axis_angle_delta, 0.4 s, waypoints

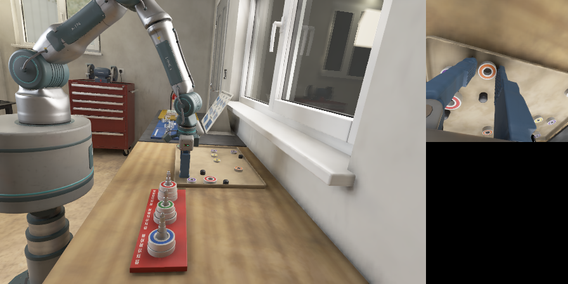R 459 -266 818, 5 11 -99, 39 91 12, 40. Base. Camera 116 -991 1156, 51 81 -27, 86 -51 9

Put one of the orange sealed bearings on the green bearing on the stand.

position: 0.0 0.0 -0.1; rotation: 0.93 0.37 0.04 0.1; gripper: 0.0
base: 0.0 0.0 0.0
